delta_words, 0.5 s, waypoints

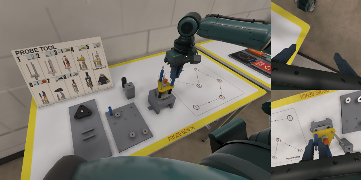R 172 348 427, 0 100 0, -91 0 -43, 13. L -433 390 -14, 0 100 0, -74 1 -68, 110. Base. Head -26 46. Camera 1357, 0 72 70, 100 0 0

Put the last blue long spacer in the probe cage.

R right 0 tipaway 0 open 13 L right 0 tipaway 0 B500500500
